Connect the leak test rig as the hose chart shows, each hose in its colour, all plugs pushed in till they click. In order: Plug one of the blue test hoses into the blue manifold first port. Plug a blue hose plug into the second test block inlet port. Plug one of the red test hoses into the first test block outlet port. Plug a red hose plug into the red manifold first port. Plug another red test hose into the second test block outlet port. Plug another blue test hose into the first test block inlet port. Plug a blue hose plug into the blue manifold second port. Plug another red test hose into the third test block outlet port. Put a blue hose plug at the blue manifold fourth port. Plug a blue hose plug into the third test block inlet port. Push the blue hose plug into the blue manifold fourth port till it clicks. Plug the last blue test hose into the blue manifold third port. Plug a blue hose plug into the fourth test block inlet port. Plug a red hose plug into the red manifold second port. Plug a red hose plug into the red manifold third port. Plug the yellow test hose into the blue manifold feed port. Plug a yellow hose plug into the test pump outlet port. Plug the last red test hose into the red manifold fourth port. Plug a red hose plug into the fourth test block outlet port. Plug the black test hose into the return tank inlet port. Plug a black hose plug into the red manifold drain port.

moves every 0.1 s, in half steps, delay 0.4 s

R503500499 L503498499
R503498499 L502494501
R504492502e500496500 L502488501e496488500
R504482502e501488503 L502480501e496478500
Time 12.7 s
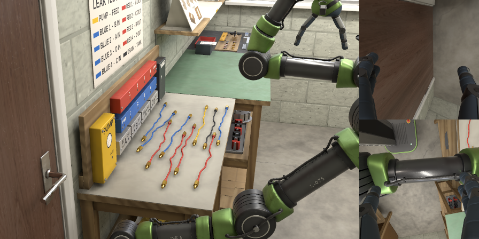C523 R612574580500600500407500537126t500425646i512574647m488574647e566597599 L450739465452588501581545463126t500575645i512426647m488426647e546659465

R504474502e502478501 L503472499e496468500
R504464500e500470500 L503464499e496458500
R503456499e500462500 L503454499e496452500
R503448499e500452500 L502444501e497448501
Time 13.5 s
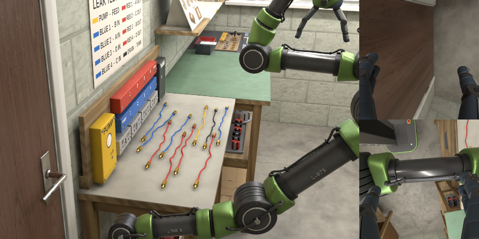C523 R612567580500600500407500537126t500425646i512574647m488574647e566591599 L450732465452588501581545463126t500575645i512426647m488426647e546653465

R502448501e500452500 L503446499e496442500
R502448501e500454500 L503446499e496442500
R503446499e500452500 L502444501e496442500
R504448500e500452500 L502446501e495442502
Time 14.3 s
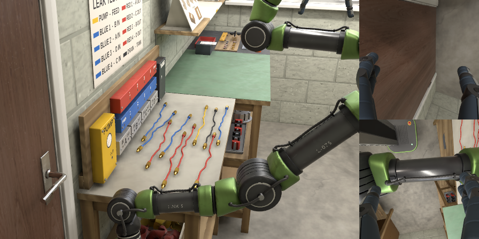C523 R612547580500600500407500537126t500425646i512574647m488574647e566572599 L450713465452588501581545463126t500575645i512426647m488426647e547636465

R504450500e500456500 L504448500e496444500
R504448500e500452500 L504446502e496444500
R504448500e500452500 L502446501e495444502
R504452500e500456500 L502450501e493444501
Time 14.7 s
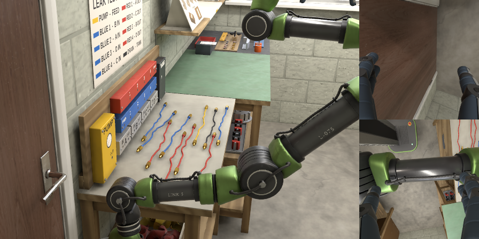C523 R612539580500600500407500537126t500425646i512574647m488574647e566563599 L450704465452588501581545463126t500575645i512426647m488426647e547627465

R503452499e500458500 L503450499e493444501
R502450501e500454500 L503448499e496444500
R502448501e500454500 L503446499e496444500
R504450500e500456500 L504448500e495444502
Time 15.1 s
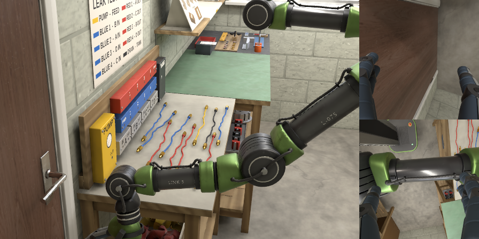C523 R612530580500600500407500537126t500425646i512574647m488574647e566554599 L450695465452588501581545463126t500575645i512426647m488426647e547618465

R504450500e500454500 L504448500e495442502
R504448500e500452500 L504446502e495442502
R504446500e500452500 L502444501e495442502
R504448500e500452500 L502444501e495444502
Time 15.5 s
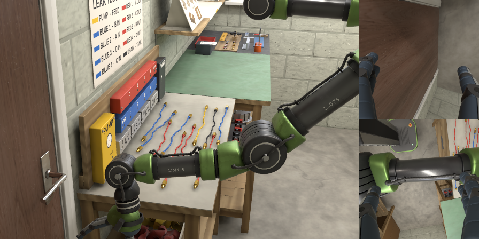C523 R612521580500600500407500537126t500425646i512574647m488574647e566545599 L450687465452588501581545463126t500575645i512426647m488426647e547610465

R504450502e500454500 L503446499e495444502
R504448502e500454500 L503446499e496444500
R504448502e500454500 L504448500e496444500
R504450500e500454500 L504448500e495442502
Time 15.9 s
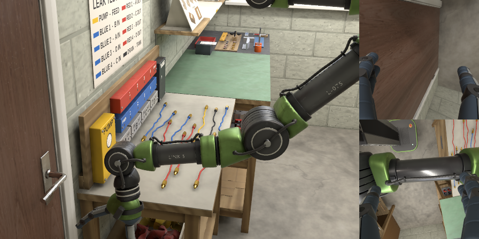C523 R612512580500600500407500537126t500425646i512574647m488574647e566536599 L450678465452588501581545463126t500575645i512426647m488426647e547601465

R503450499e500454500 L504448500e493440501
R503448499e500454500 L502446501e493440501
R503450499e500456500 L502448501e493442501
R504456500e500460500 L502454501e493442501
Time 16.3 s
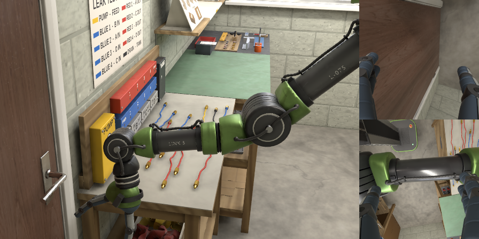C523 R612504580500600500407500537126t500425646i512574647m488574647e566528599 L450669465452588501581545463126t500575645i512426647m488426647e547592465

R504464500e500470500 L504462500e490444502
R504474502 L504472500e491456500
R504484502 L504482500e493472501
hold
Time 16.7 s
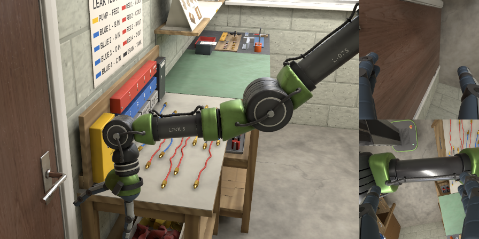C523 R612495580500600500407500537126t500425646i512574647m488574647e566519599 L450661465452588501582545463126t500575645i512426647m488426647e547583465

hold
hold
hold
hold
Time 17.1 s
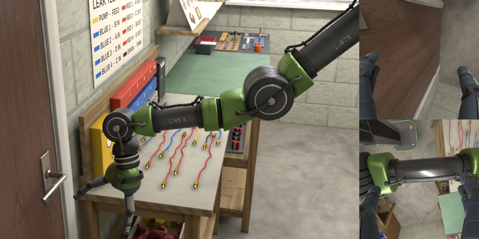C523 R612491580500600500407500537126t500425646i512574647m488574647e566514599 L451657465452588501582545463126t500575645i512426647m488426647e546576465

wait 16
R501520503488500493500t500503500i500497500m500497500 L513492499500506500500t500499500i500501500m500501500
R497542507475498483500t500504502i500497501m500497501 L528486495498514499500t500495502i500504502m500504502
R497564512456498470500t500503500i500497500m500497500 L555476489498528499500t500497500i500503500m500503500
R503574514442498462500t500508500i500492500m500492500 L580464482496540500500t500492500i500509500m500509500
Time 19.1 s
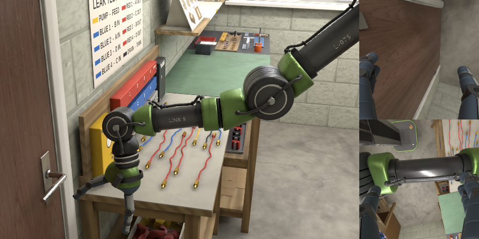C523 R612491580500600500407500537126t500425646i512574647m488574647e566514599 L450656465452588501582545463126t500575645i512426647m488426647e546576465

R511572509432502460500t500509499i500490499m500490499 L604452476496554500500t500490499i500510499m500510499
R520562500427504462500t500510499i500490499m500490499 L622444470494562499500t500490499i500510499m500510499
R523544493424508465500t500509499i500491499m500491499 L630442467494566499500t500490499i500510499m500510499
R523528486422512468500t500505501i500496501m500496501 L633444466493568501500t500497500i500502500m500502500
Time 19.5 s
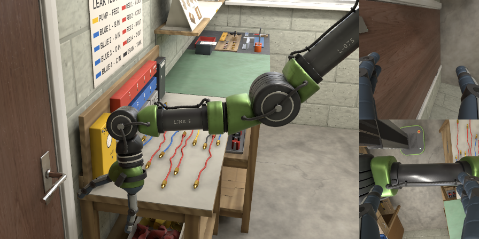C523 R611497581509599488407513535125t500428647i512571647m488571647e570526604 L454655464453588505579544457126t500572646i512429648m488429648e552581464

R521512487423516471500t500502500i500497500m500497500 L629446465493568501500t500488501i500509501m500509501
R516498487424518474500t500508500i500491500m500491500 L627446464493570501500t500494500i500507500m500507500
R509484493423522475500t500502500i500498500m500498500 L625446467493570501500t500489500i500511500m500511500
R503476499423524475500t500510500i500493500m500493500 L625446469495570502500t500490496i500510498m500510498
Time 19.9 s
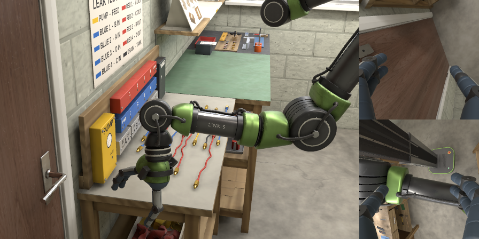C523 R614507581531580449415547524102t500440646i512559647m488559647e586556610 L473646460457588517560543432102t500560645i512441647m488441647e573595461

R494466508423528475500t500504500i500495500m500495500 L627446470494570504500t500489493i500512493m500512493
R486460518425530476500t500510497i500489496m500489496 L627444470494570504500t500488487i500512488m500512488
R479456528425532476500t500510492i500489492m500489492 L628444473496568505500t500488487i500512486m500512486
R474456539427534477500t500505500i500496501m500496501 L627444475496568505500t500489490i500511490m500511490
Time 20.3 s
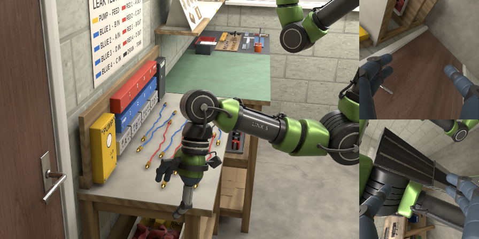C523 R617507578534543417427568505089t500446646i512552647m488552647e605577607 L495637455465589530527540412084t500551646i512450647m488450647e593601459

R467458551428536475500t500513498i500491499m500491499 L622450475496564505500t500489495i500510495m500510495
R462462562428538475500t500506492i500495493m500495493 L611456476497556503500t500490498i500510498m500510498
R457468573429540473500t500509488i500492490m500492490 L585468480498542504500t500494499i500506499m500506499
R456476581431542472500t500501499i500500499m500500499 L558478488499530502500t500495500i500505500m500505500
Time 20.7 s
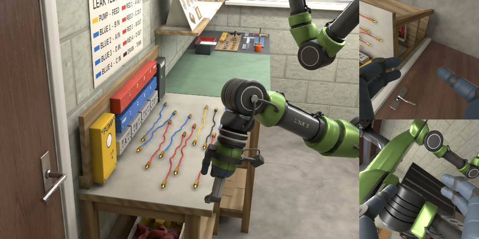C523 R614500580521497402436575484069t500456643i512542643m488542643e620589600 L517627450478589539488537408053t500536634i512466636m488466636e610603460

R449484591433542469500t500498497i500501497m500501497 L532488492t500497499i500502499m500502499
R443492600434542467500t500506495i500494494m500494494 Lt500493497i500505498m500505498
R439506604435542465500t500508493i500491492m500491492 Lt500499500i500501500m500501500
R439520609437542464500t500509495i500491495m500491495 Lt500497499i500503500m500503500
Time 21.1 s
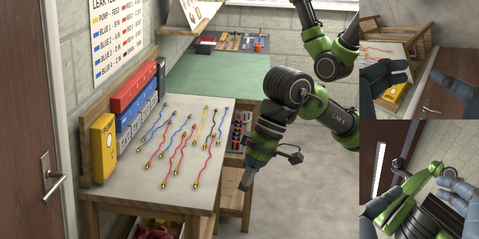C523 R607492590496455411442574465050t500466636i512533637m488533637e632597590 L536619447489590543457535417030t500524629i512477631m488477631e622602464

R443536615438542462500t500507499i500493499m500493499 Lt500502502i500500501m500500501
R447550621437542459500t500506500i500495500m500495500
R455568624439540456500t500504500i500495500m500495500
R461584620439538454500t500504498i500497499m500497499
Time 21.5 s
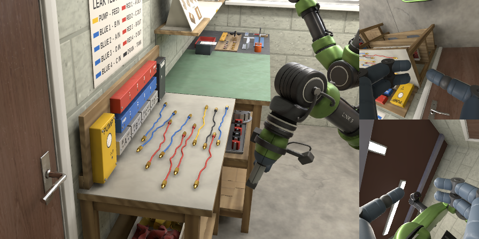C523 R596489608465428439445568451041t500471631i512529632m488529632e641600581 L540618446492590543451534420021t500519628i512480629m488480629e623602466

R469598617441538450500t500501500i500498500m500498500
R474610611440536448500
R479626598441532446500
R484642587441528446500
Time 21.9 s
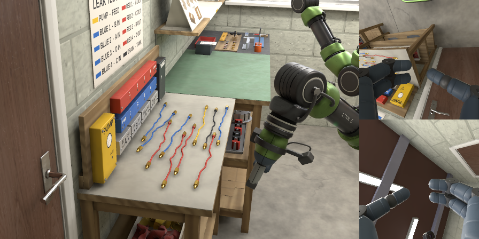C523 R586497630437425479447561440027t500478630i512522631m488522631e647602573 L540618446492590543451534420023t500520629i512481630m488481630e623602466

R490652574442526444500
R497656562442524442500
R505658548444520443500
R513662534442516442500
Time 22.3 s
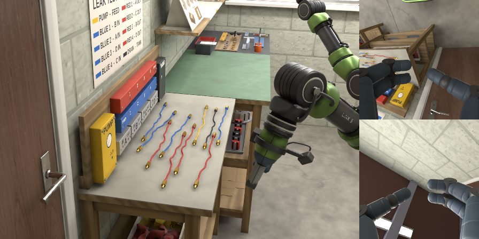C523 R579516651417447518451554431024t500479630i512520631m488520631e652603565 L540618446492590543451534420023t500520629i512481630m488481630e623602466

R527664514443510440500
R537666494443508440500
R544664473441504439500
R544658458440500441500
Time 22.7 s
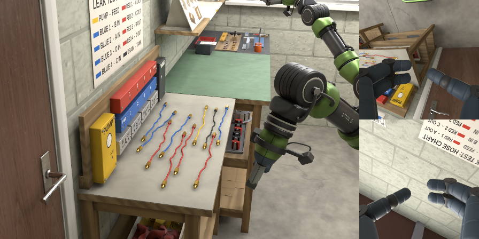C523 R577544663410487541457544421024t500479630i512520631m488520631e655603560 L540618446492590543451534420023t500520629i512481630m488481630e623602466

R548648440438496442500
R555636424438494442500
R563626405437490444500
R569618391437488444500
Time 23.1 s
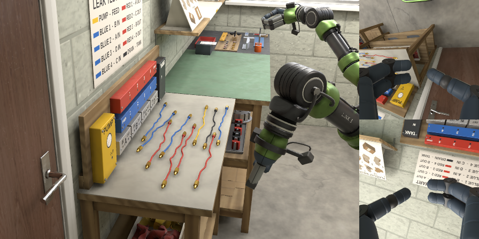C523 R582574664416533543465529411024t500479630i512520631m488520631e656602556 L540618446492590543451534420023t500520629i512481630m488481630e623602466

R574602380434484447500
R576582376435482450500
R569554391441484459500
R557532414454486469500
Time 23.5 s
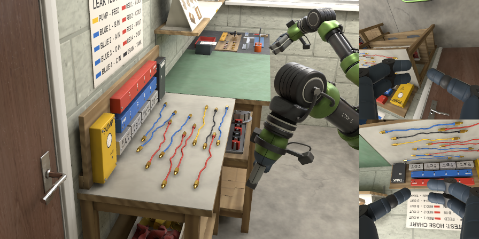C523 R592600652433571522474505404024t500479630i512520631m488520631e657602554 L540618446492590543451534420023t500520629i512481630m488481630e623602466

R536514448471490481500
hold
R505500493
hold
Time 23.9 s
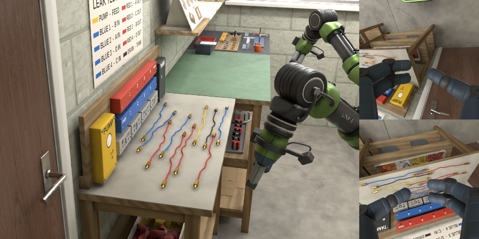C523 R605616630456589486480476405024t500479630i512520631m488520631e658602552 L540618446492590543451534420023t500520629i512481630m488481630e623602466

hold
hold
hold
R503500499 L503498499
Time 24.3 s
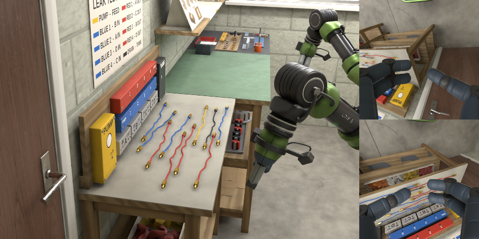C523 R610618624465590474482466408024t500479630i512520631m488520631e658602553 L540618446492590543451534420023t500520629i512481630m488481630e623602466

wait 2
B501498500
B504493501
B509486503
L502498505 B514478505
B518470507
R500504511 B522463508
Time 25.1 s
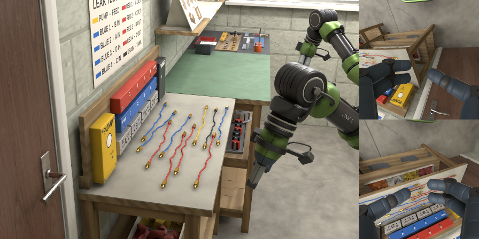C523 R610618624465590473482466408024t500479630i512520631m488520631e658602553 L540618446492590543451534420023t500520629i512481630m488481630e623602466

B526458509
B530453510
B532449511
B534445512
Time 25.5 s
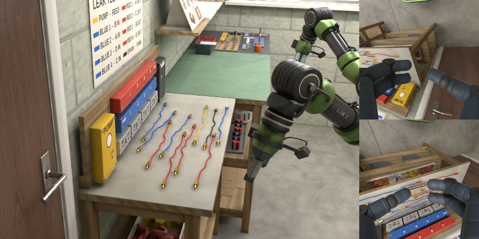C523 R606618632465590473483466408024t500479630i512520631m488520631e655602563 L540618454491590544452535419023t500521629i512481630m488481630e622602476

B536443512
B537441512
B537440513
B537440513
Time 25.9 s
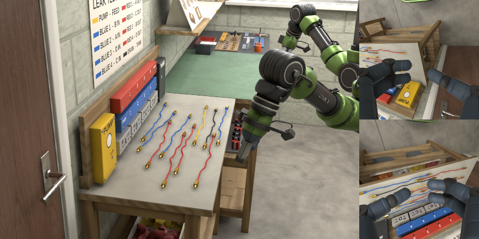C523 R598618655466590472486466407024t500479630i512520631m488520631e649602586 L537618474490590543455535418023t500521629i512481630m488481630e619602498

B536442512
B534445512
B532449511
B529453510
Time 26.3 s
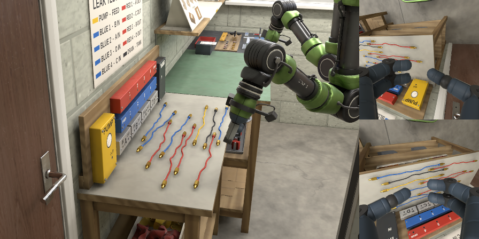C523 R587618682467590471489466407024t500479630i512520631m488520631e640602616 L532618500489590543458534416023t500521629i512481630m488481630e613602526

B526458509
B522464508
B518471506
B514478505
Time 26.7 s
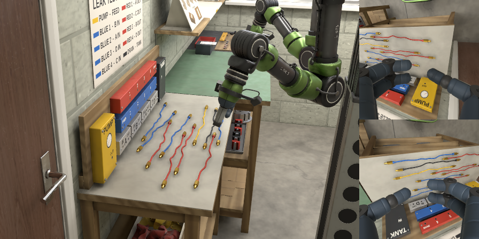C523 R575619708468590469493465407024t500479630i512520631m488520631e631602643 L527618524487590542461534415023t500521629i512481630m488481630e607602553

B510485503
B505493502
hold
hold
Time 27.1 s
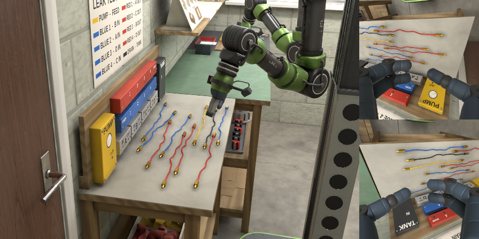C523 R567619725469590468495465406024t500479630i512520631m488520631e625602661 L523618540486590542463534414023t500521629i512481630m488481630e603602570

hold
hold
hold
R496508500500504500500 L496506509498494499500
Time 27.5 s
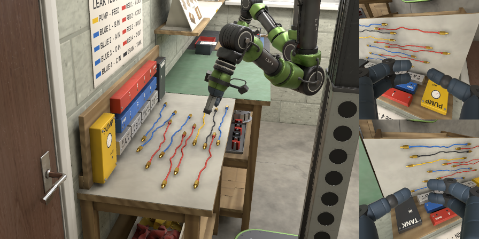C523 R565618729469590468495465406024t500479630i512520631m488520631e623602665 L522618543486590542464534413023t500521629i512481630m488481630e602602575

R492514494501512498500 L490518513498488499500
R478528486502522496500 L478536521496476498500
R465540480502534494500 L466552527493464495500
R452558479503544493500 L454566536492452494500
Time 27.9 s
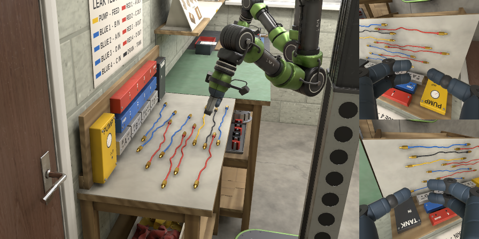C523 R565618728469590469495466406024t500479630i512520631m488520631e623602665 L522618542486590542463534414023t500521629i512481630m488481630e602602574

R443572480504552491500 L443574545491444492500
R436578483505558489500 L437582549491440492500
R431580483503560488500 L435588550491440490500
R431578479501560487500 L436590551493440491500
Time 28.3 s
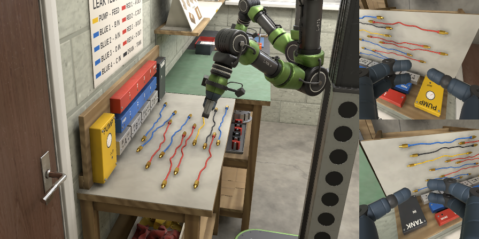C523 R561622727468591473484466407024t500479630i512520631m488520631e625602664 L519623546482591538475533409023t500521629i512481630m488481630e604602574

R433578473498562488500 L440588552494440489500
R433578469498562488500 L443582556496440489500
R432576466498562490500 L444580558497440488500
R432576462496562489500 L447578566497438488500
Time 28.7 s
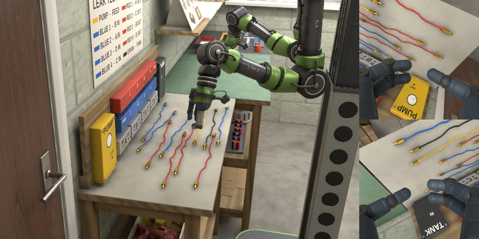C523 R551635724467593486453470417024t500479630i512520631m488520631e627602667 L508637553477594526509529405023t500521629i512481630m488481630e601602570

R431574457495564491500 L450576574499438487500
R433572449493562497500 L456572586502440490500
R436570442492562503500 L464568593505440493500
R437564435489562504500 L471560596509438495500
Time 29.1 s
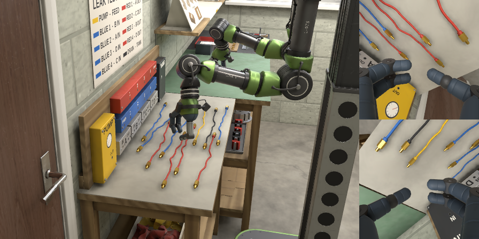C523 R539649719470595497424474440024t500479630i512520631m488520631e619603674 L497652563476596514544524413023t500521629i512481630m488481630e589603568

R439558430488562503500 L477552599509436493500
R442548427487564501500 L481544599509438489500
R448542425485564495500 L487536595508444486500
R454532425484560491500 L493524576506458485500
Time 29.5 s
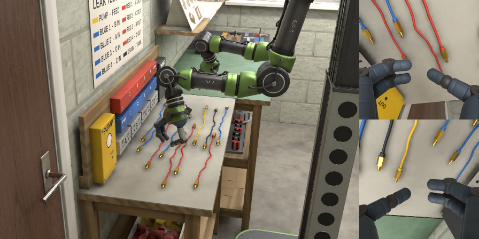C523 R526663711474596504407476473024t500479630i512520631m488520631e608602678 L489666577479598506573520435023t500521629i512481630m488481630e573601571

R462524431484552487500 L497514553505470489500
R476514446488538488500 L499504528503484493500
R486508461491526492500
R496504479493514495500 L504498502
